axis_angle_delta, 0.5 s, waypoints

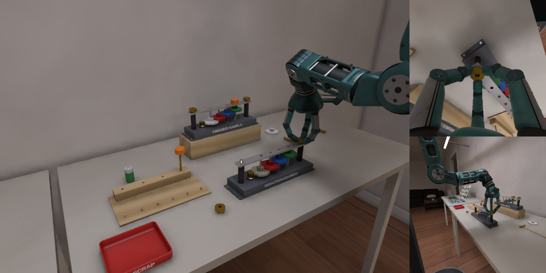R 411 -58 907, -1 -1 -100, -46 89 0, 20, tips 0 -19 152, 16 9 151, -16 9 151. Base. Camera -151 546 1257, 83 -39 -40, -44 -90 -3

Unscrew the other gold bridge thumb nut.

position: 0.0 0.0 0.1; rotation: 0.01 0.00 1.00 30.6; gripper: 0.5; thumb: 0.0 2.3 -1.3; index: -2.5 -1.5 -1.7; middle: 2.6 -1.5 -1.8
base: 0.0 0.0 0.0
